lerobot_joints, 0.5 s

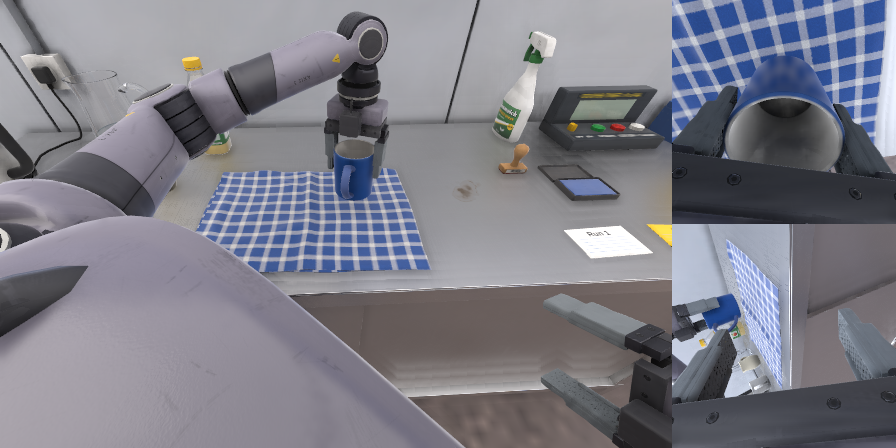R joints 49 49 -62 131 -126 43 105, 397 -37 92, 40 78 -48, -21 -43 -88, 94. L joints 83 50 -68 81 -97 107 49, 505 355 117, -1 0 -100, 36 -93 0, 81. Torso joints 384. Head 42 43. Camera 120 55 414, 54 49 -68, 67 -74 0
{"right_j1.pos": 48.8, "right_j2.pos": 49.0, "right_j3.pos": -61.6, "right_j4.pos": 131.4, "right_j5.pos": -126.4, "right_j6.pos": 42.6, "right_j7.pos": 104.7, "right_grip.pos": 100, "left_j1.pos": 83.3, "left_j2.pos": 50.5, "left_j3.pos": -67.7, "left_j4.pos": 80.6, "left_j5.pos": -96.9, "left_j6.pos": 106.6, "left_j7.pos": 49.3, "left_grip.pos": 86, "t1.pos": 384.4, "pan.pos": 42.1, "tilt.pos": 43.0}

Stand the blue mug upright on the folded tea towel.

{"right_j1.pos": 48.7, "right_j2.pos": 49.1, "right_j3.pos": -61.6, "right_j4.pos": 131.4, "right_j5.pos": -126.4, "right_j6.pos": 42.5, "right_j7.pos": 104.6, "right_grip.pos": 100, "left_j1.pos": 78.5, "left_j2.pos": 48.1, "left_j3.pos": -69.3, "left_j4.pos": 78.1, "left_j5.pos": -99.7, "left_j6.pos": 100.2, "left_j7.pos": 48.7, "left_grip.pos": 75, "t1.pos": 384.5, "pan.pos": 42.1, "tilt.pos": 42.8}
